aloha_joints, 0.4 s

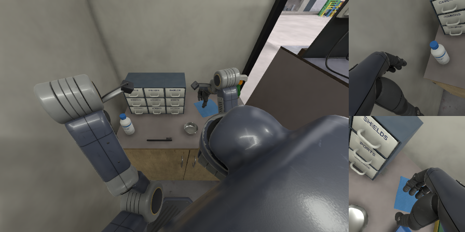R joints 87 41 -33 117 33 -110 7, 323 -506 187, 0 0 -100, 79 -61 0, 44, tips 15 18 124, 21 77 126, 4 78 125, -12 77 122, -27 81 109. L joints -66 62 22 99 -54 -115 7, 424 -61 281, 0 0 -100, -100 0 0, 96, tips 15 12 123, 21 -106 124, 4 -106 125, -13 -107 122, -28 -104 102. Torso joints 573. Head -45 48. Camera 88 -58 613, 47 -47 -75, -71 -71 0
[-1.144, 1.090, 0.385, 1.720, -0.941, -2.013, 0.124, 1.00, 0.015, 0.012, 0.123, 0.021, -0.106, 0.124, 0.004, -0.106, 0.125, -0.013, -0.107, 0.122, -0.028, -0.104, 0.102, 1.518, 0.715, -0.571, 2.050, 0.578, -1.923, 0.124, 0.46, 0.015, 0.018, 0.124, 0.021, 0.077, 0.126, 0.004, 0.078, 0.125, -0.012, 0.077, 0.122, -0.027, 0.081, 0.109, 0.573, -0.784, 0.839]

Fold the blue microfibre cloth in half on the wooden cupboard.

[-1.144, 1.088, 0.386, 1.721, -0.941, -2.013, 0.125, 1.00, 0.015, 0.012, 0.123, 0.021, -0.106, 0.124, 0.004, -0.106, 0.125, -0.013, -0.107, 0.122, -0.028, -0.104, 0.102, 1.505, 0.685, -0.606, 2.074, 0.356, -1.954, 0.332, 0.41, 0.015, 0.019, 0.125, 0.021, 0.075, 0.126, 0.004, 0.075, 0.125, -0.012, 0.075, 0.122, -0.027, 0.078, 0.109, 0.573, -0.784, 0.839]
